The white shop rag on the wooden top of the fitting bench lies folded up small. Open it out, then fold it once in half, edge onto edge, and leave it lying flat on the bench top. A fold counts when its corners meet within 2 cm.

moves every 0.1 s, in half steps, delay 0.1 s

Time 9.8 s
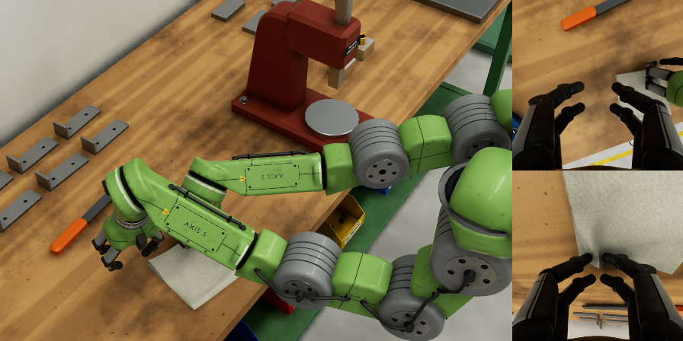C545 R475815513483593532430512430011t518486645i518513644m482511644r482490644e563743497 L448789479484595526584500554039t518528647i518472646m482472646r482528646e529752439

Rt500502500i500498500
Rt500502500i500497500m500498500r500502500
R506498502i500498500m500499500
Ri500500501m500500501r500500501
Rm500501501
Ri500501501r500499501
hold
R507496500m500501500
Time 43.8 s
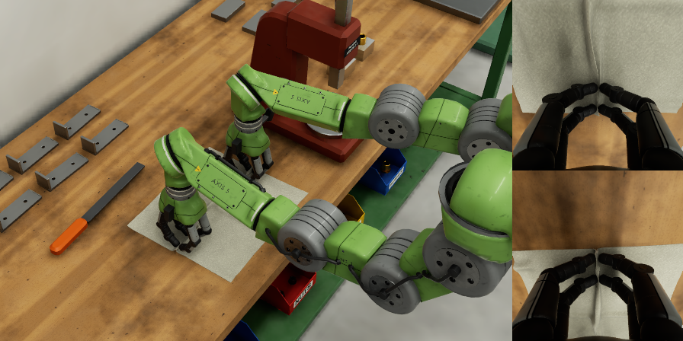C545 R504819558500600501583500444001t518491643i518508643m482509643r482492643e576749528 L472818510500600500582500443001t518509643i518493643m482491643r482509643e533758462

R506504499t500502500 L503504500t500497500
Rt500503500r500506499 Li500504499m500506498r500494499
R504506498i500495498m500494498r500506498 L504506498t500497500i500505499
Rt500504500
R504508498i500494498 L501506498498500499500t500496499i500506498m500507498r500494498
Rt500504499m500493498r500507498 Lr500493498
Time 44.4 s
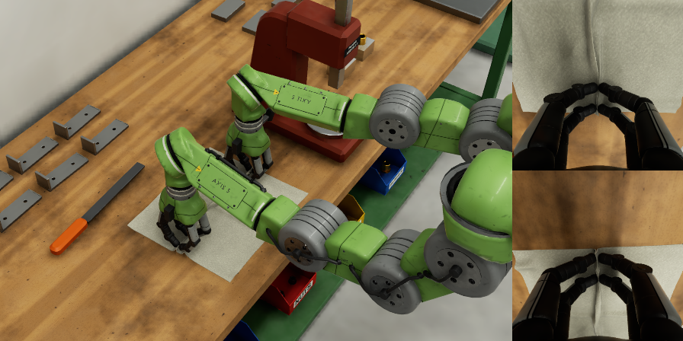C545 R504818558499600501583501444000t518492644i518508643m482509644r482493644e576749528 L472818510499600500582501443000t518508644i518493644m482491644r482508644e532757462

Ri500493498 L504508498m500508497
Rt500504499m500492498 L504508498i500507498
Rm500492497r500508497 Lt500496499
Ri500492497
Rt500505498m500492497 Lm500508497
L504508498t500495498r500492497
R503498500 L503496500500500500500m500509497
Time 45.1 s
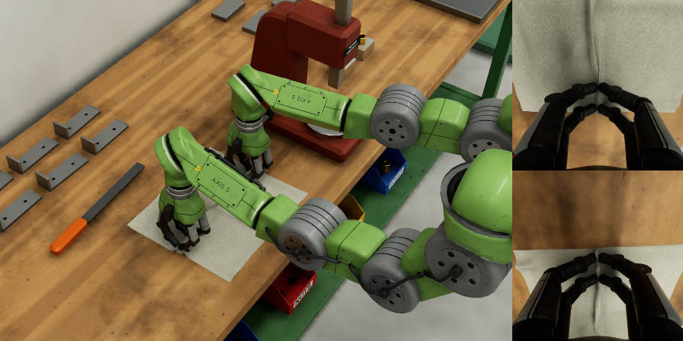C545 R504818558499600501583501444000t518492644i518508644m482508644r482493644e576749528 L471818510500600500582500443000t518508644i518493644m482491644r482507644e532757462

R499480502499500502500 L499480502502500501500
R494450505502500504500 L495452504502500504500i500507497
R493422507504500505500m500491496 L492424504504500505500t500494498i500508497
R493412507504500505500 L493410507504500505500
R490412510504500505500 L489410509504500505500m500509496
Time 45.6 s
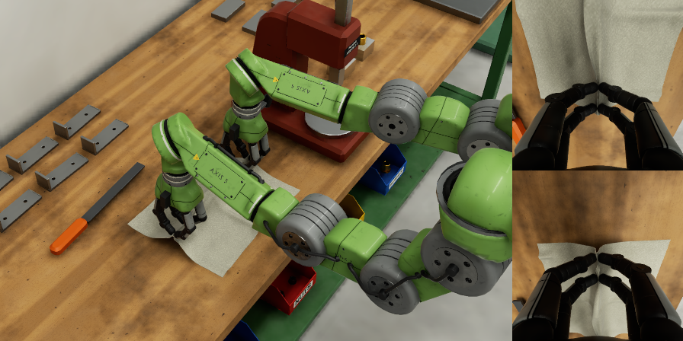C545 R502805559496600502582504444000t518492644i518508644m482508645r482493644e576744529 L469804511496600502582504443000t518508645i518493645m482492645r482508644e532752462

R482418515504500508500 L480418515504500508500
R473428520504500508500 L472430519504500508500
R468434524505500506500 L468432524505500506500
R466432525505500506500 L467432523505500506500
R469432523505500506500 L468432521504500508500r500491497
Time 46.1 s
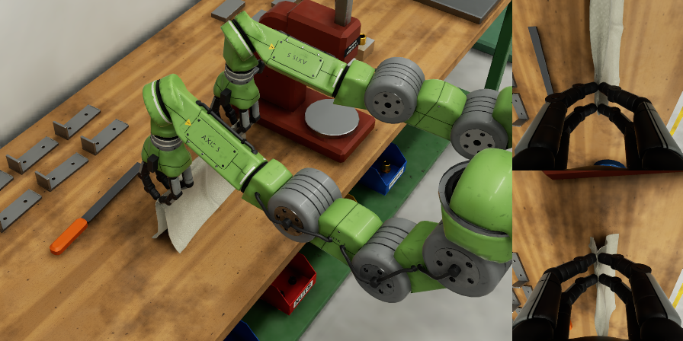C545 R495787565491599506582511444000t518492645i518508644m482508645r482493644e573735530 L462786517491599506582511444000t518508645i518493645m482492645r482508644e528742465

R471430521506500509500 L471430521506500509500
R493456507e493486503 L493456507m500510496
R523494484500500500500 L523496484502500501500i500509496
R542526471 L542524471497500498500t500493497
R546532469498500496500 L546532469498500496500
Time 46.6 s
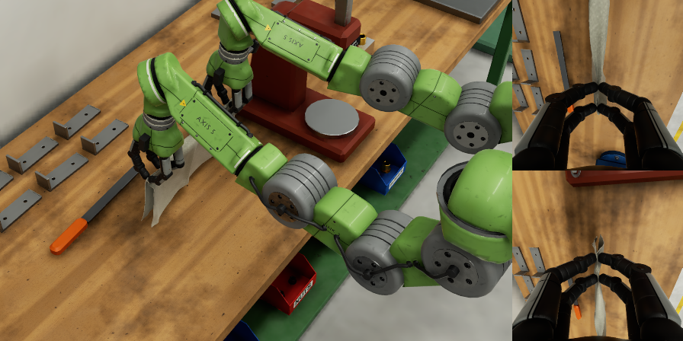C545 R493778565487599509582515444000t518492645i518508644m482508645r482493645e572731530 L461778517487599508581515444000t518508645i518493645m482491645r482507645e528738465

R549540468496500495500e513522492 L549538468498500496500e525550481
R550544467496500495500e531548483 L550544467496500495500r500491496e515532489
R552548464496500495500e516540492 L550548467495500494500e529544479
R552550464496500495500e535554481 L551550465495500494500e515534489
R552552464496500495500 L552552464495500494500e533544474
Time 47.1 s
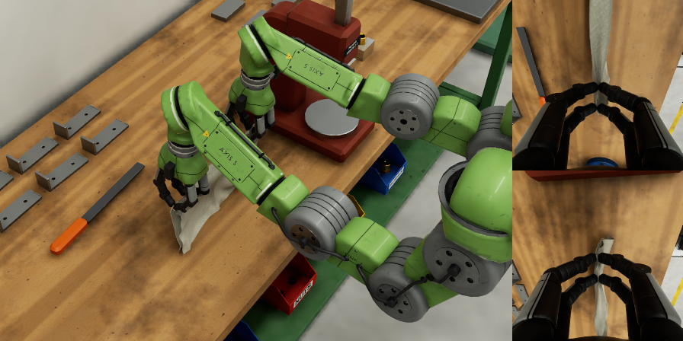C545 R506790556491599506582510444000t518492645i518508644m482508645r482493645e582744525 L473790508492600505582510443000t518508645i518493645m482492645r482507645e537750459

R555560463496500492500 L555558463496500492500e537546472
R554560462494500491500 L555562463496500492500e537546472
R552560464494500491500 L552560464495500494500e537540472
R552560464495500494500 L551560465495500494500e536538474
R551558465495500494500e521522491 L551558465496500492500e533538474
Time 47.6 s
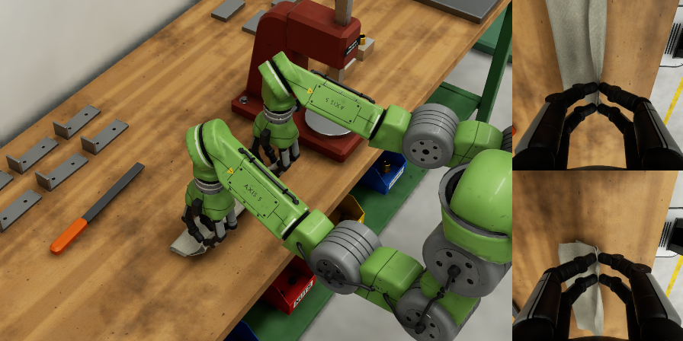C545 R520806547497600501582503443000t518492644i518508644m482508644r482493645e594757519 L488806499497600501582503443000t518508645i518493645m482492645r482507645e548762451

R547550467e536532484 L547552467e516520487
R541540473e520522489 L541540473497500498500e531528477
R535532478e529528486 L533530477e517520490
R524520483e521524491 L524520483
R515512489 L514512490
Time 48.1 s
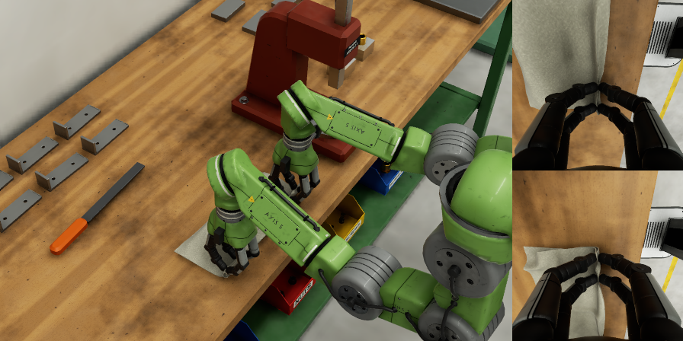C545 R530816540499600500582501443000t518492644i518508644m482508644r482493645e602762516 L497816492500600499582500443000t518508645i518493645m482492645r482507645e555768445

R508504496498500499500 L507504497
R503500500 L503500500
hold
hold
hold
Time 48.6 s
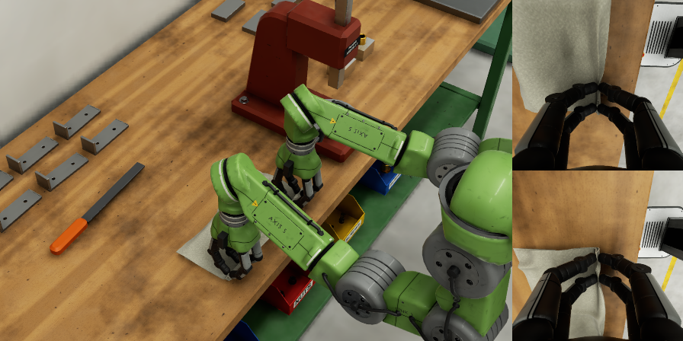C545 R531817539500600499582500443000t518492644i518508644m482508644r482493645e604764515 L498817492500600499582500443000t518508645i518493645m482492645r482507645e557769444

hold
L500500500
hold
Rr500509496
hold
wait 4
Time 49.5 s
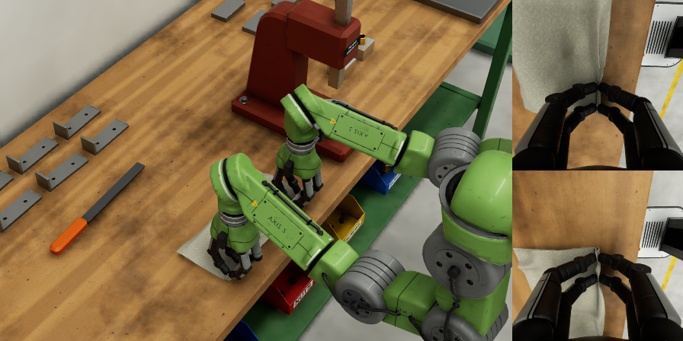C545 R531817539500600499582500443000t518492644i518508644m482508644r482493645e604764515 L498817492500600499582500443000t518508645i518493645m482492645r482507645e557769444

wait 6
Re500490500 L504498498
R508498496 L509498494
R515498489 L516498492
R524500483 L523500484
R529498479 L529498479
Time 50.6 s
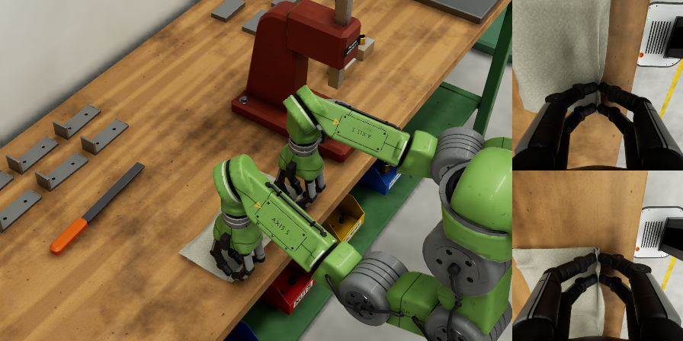C545 R533817538500600499582500443000t518492644i518508644m482508644r482493645e607764514 L501817490500600499582500443000t518508645i518493645m482492645r482507645e559769442

R532498479 L533498477
R532500479 L532498479
R524500483 L524500483
R518500488 L518500488
R509500494 L509500494
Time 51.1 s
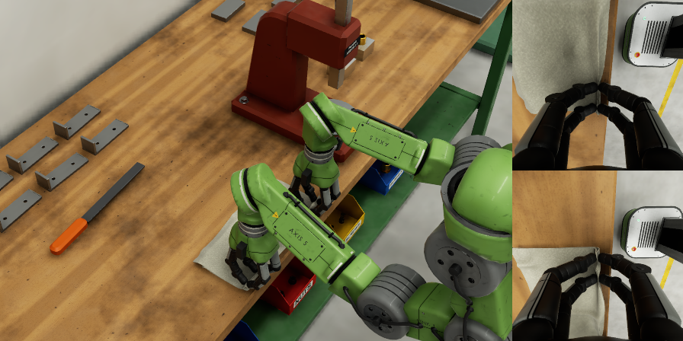C545 R540817533499600499582500443000t518492644i518508644m482508644r482493645e613766511 L508817485500600500582500443000t518508645i518493645m482492645r482507645e566770437

hold
R501498498
hold
hold
hold
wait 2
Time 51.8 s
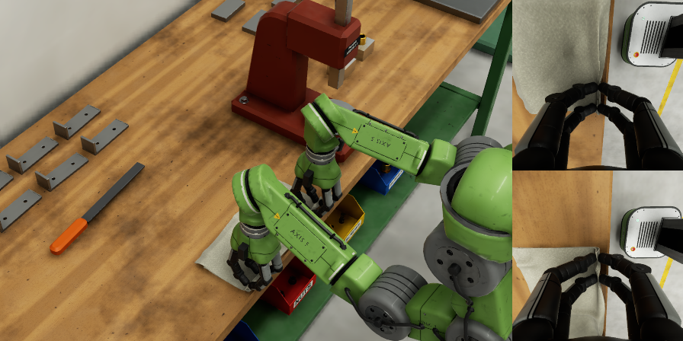C545 R540817532500600499582500443000t518492644i518508644m482508644r482493645e614765510 L508817485500600499582500443000t518508645i518493645m482492645r482507645e566770437

hold
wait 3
R503484500502500501500 L503484500502500501500
R501468498505500503500 L503466500505500503500
R500450500505500506500 L501448498505500506500
R500436500504500508500 L500434500504500508500
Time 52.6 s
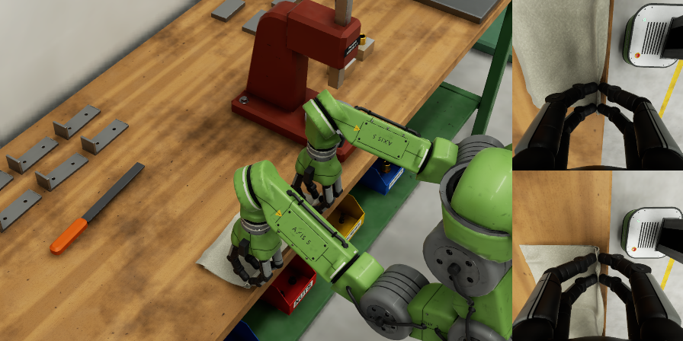C545 R540811533497600502582503443000t518492644i518508644m482508644r482493645e615764510 L507811485497600502582503443000t518508645i518493645m482492645r482507645e567768436

R499428502506500509500 L499428502504500508500
R499428502507500507500e498482499 L498428503506500509500
R497434505507500507500e494490501 L496434502506500509500
R495438504506500509500e492494501 L495438504506500509500
R494442505506500509500e492494501 L494442505506498509500e494492505
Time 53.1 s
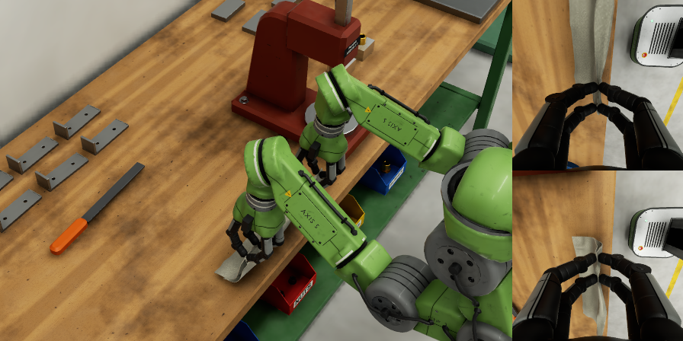C545 R539793534489599507582514444000t518492645i518508644m482508644r482493645e615760510 L506793486489599507581513443000t518508645i518493645m482492645r482507645e567761436

R492442504508500510500 L493442507508500510500e491496509
R491442506508500510500e491486499 L491442506508500510500e494488505
R493442507508500510500e486490502 L492442504508500510500e493486507
R495454504505500506500e486496502 L495454504504500508500e490494508
R496468502504500505500 L495466504504500505500
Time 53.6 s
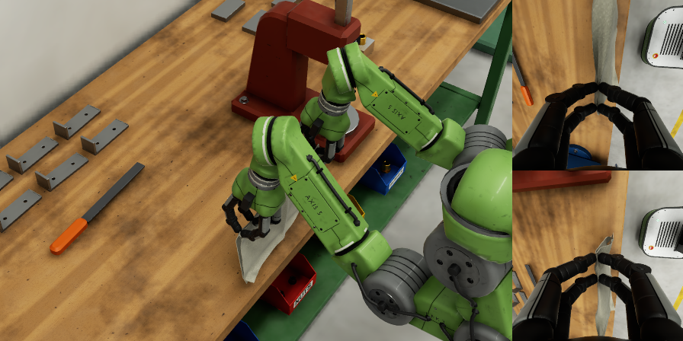C545 R536778535480597514580524445000t518492645i518508644m482508644r482493645e612757510 L504778488480597513580524445000t518508645i518493645m482491645r482507645e565759437

R499482502 L498482503
R502494501
hold
hold
hold
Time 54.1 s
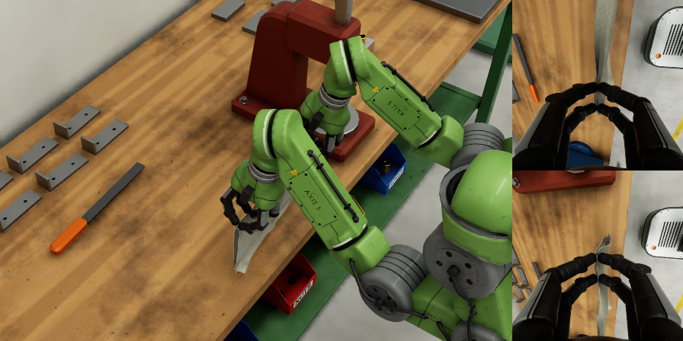C545 R536776536479597514580526445000t518492645i518508644m482508644r482493645e612757510 L503776488479597514580525445000t518508645i518493645m482491645r482507645e565758438

hold
hold
hold
hold
hold
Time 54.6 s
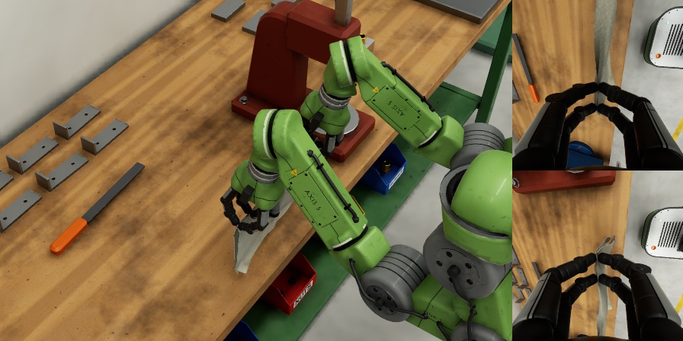C545 R536776536479597514580526445000t518492645i518508644m482508644r482493645e612757510 L503776488479597514580525445000t518508645i518493645m482491645r482507645e565758438

hold
hold
hold
hold
hold
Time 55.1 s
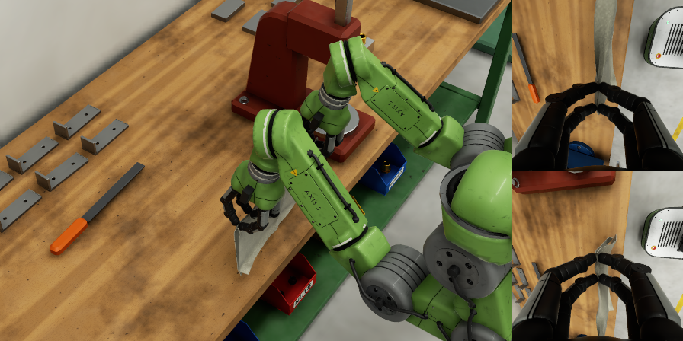C545 R536776536479597514580526445000t518492645i518508644m482508644r482493645e612757510 L503776488479597514580525445000t518508645i518493645m482491645r482507645e565758438

hold
hold
hold
hold
hold
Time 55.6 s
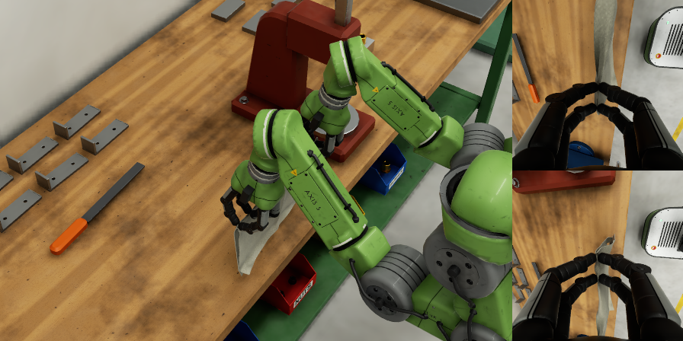C545 R536776536479597514580526445000t518492645i518508644m482508644r482493645e612757510 L503776488479597514580525445000t518508645i518493645m482491645r482507645e565758438

hold
hold
hold
hold
hold
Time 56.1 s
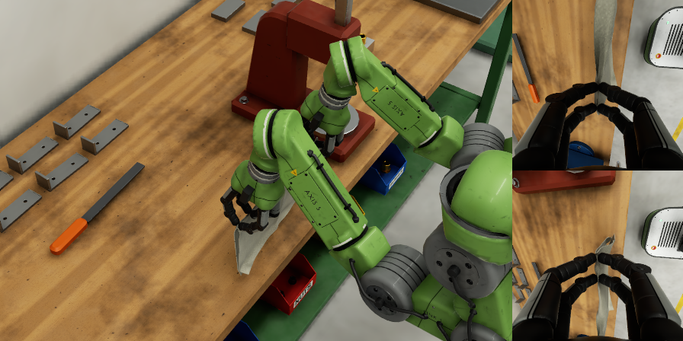C545 R536776536479597514580526445000t518492645i518508644m482508644r482493645e612757510 L503776488479597514580525445000t518508645i518493645m482491645r482507645e565758438

R500508500 L500506500500500503500
R498516503 L497516500
R493526507 L492526504
R485530511 L485530511
R471530521e490510503 L472528522e480506515
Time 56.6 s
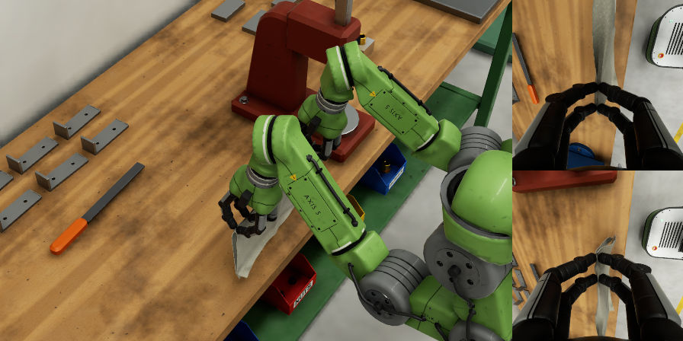C545 R534781537479597514580525445000t518492645i518508644m482508644r482493645e610760511 L501781490478597515579526445000t518508645i518493645m482491645r482507645e564763439

R459522530e491494506 L460522528498500499500e471496524
R455518532498500499500 L455520532
R454518534 L454518534
R453516535500500500500 L454516534500500500500
R454518534500500500500 L455518532
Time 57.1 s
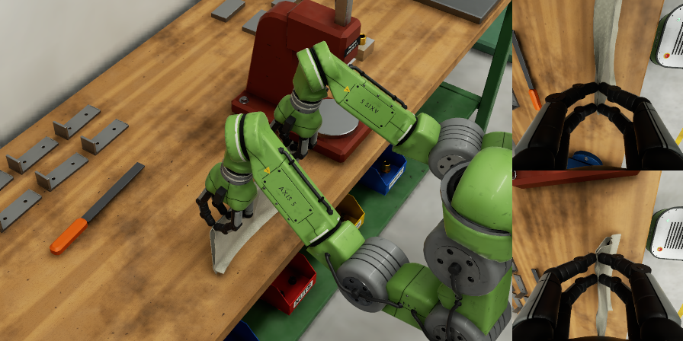C545 R521787546481597513580523445000t518492645i518508644m482508644r482493645e600757515 L488787498480597513580524445000t518508645i518493645m482491645r482507645e554761446

R453526535500500500500 L453526533498500499500
R450536536498500499500 L450534536
R449542538 L449542538500500497500
R449546538498500499500 L448548536
R450550536498500499500 L449550535500500500500
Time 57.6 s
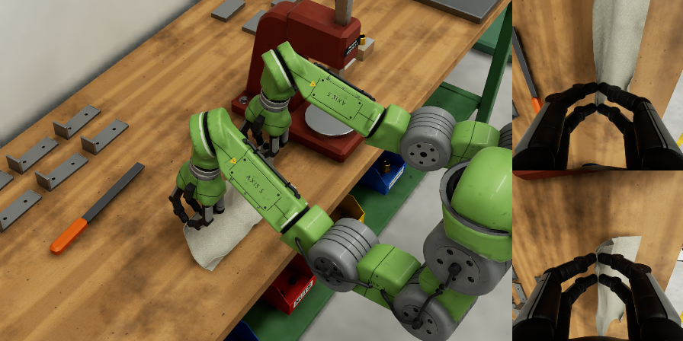C545 R507798556484598511581520445000t518492645i518508644m482508644r482493645e588755522 L475798508483598511581520444000t518508645i518493645m482491645r482507645e543759455

R451552534498500499500 L451552534498500499500
R453552535 L454552534
R454550534499500502500 L454550534500500500500
R462544530499500502500 L460542528
R469534523 L469532523
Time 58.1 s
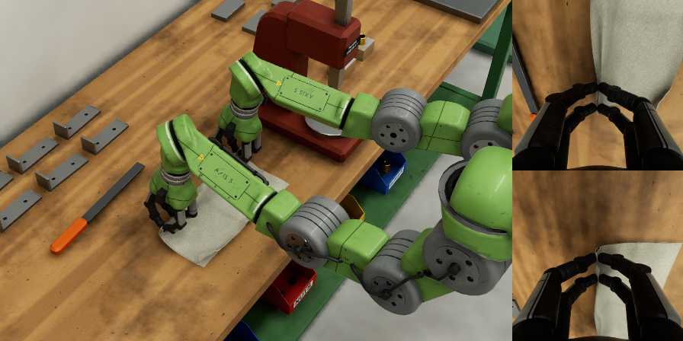C545 R494812565486599509581517444000t518492645i518508644m482508644r482493645e575749529 L461812517486599509581517444000t518508645i518493645m482492645r482507645e531754463

R479522517 L479524517
R488514511 L486514510
R495506504e487492508 L495506504e491490506
Re495498504 Le494496505
hold
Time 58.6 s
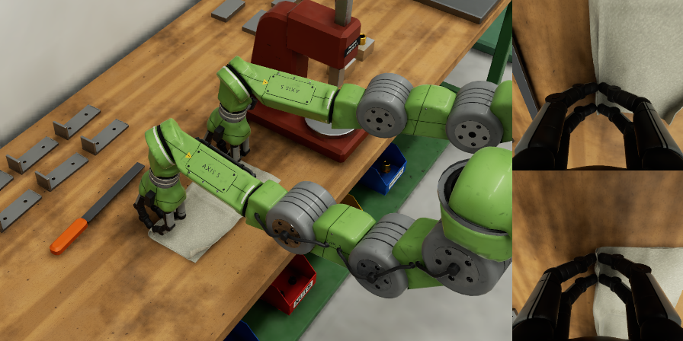C545 R490816568485598510581517444000t518492645i518508644m482508644r482493645e571745532 L457816520485598510581518444000t518508645i518493645m482492645r482507645e528751466

R506498499
hold
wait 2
R500498500502500501500 L499498502
R498498503503500502500 L495498504502500501500
R493498507502500504500 L490498508504500505500
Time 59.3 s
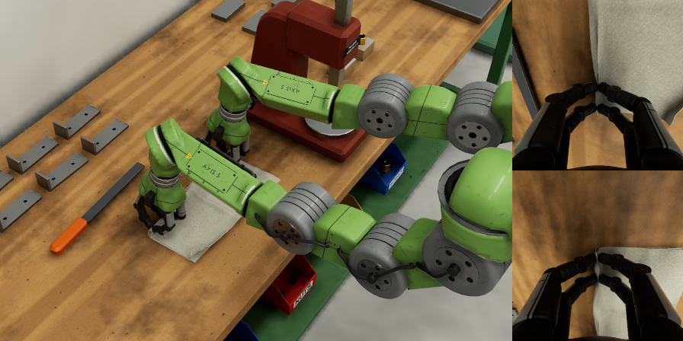C545 R490816568485598510581518445000t518492645i518508644m482508644r482493645e570745532 L457816520485598510581518444000t518508645i518493645m482492645r482507645e528751466

R489496509503500507500 L489500509504502505500
R491496509504500505500 L489498509504502505500
R495500507 L494498505502500504500
R499498502 L499498502
R504496498500500503500
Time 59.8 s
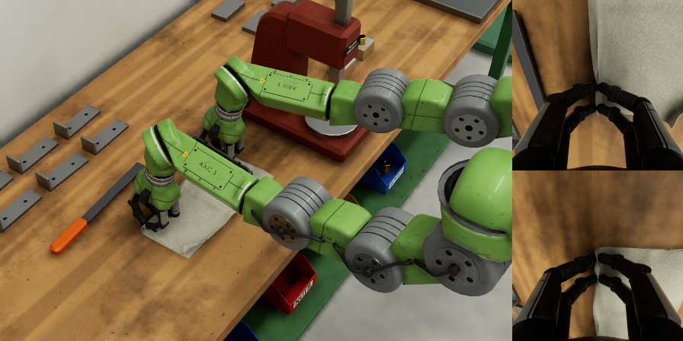C545 R486816571482598512581522445000t518492645i518508644m482508644r482493645e568742533 L453816523481597512580522444000t518508645i518493645m482491645r482507645e526749467

hold
hold
hold
hold
hold
R508498499
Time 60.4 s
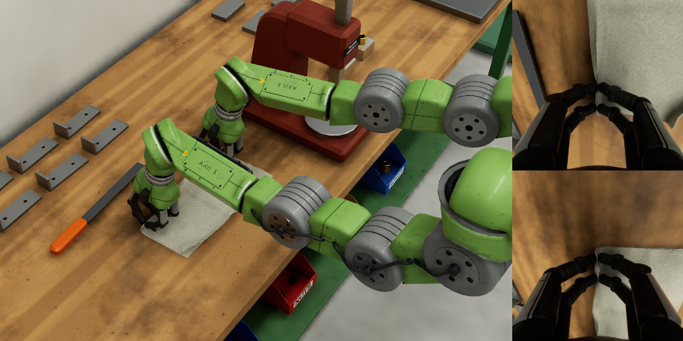C545 R486816571481597513580523445000t518492645i518508644m482508644r482493645e569743533 L453816523481597513580523444000t518508645i518493645m482491645r482507645e526749467

hold
hold
R505496496
hold
R504498498502500501500 L504500498502500501500
R506502499504500505500 L504502498504500505500
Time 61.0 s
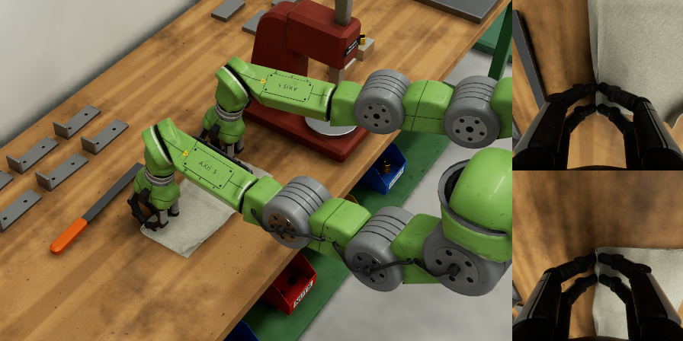C545 R486816571481597513580523445000t518492645i518508644m482508644r482493645e569743533 L453816523481597513580523444000t518508645i518493645m482492645r482507645e526749467

R503504500504500505500 L500504500504500505500
R499502502 L498500503502500504500
R495496504 L495498504
R500498503 L496500502
R502498501 L497498500
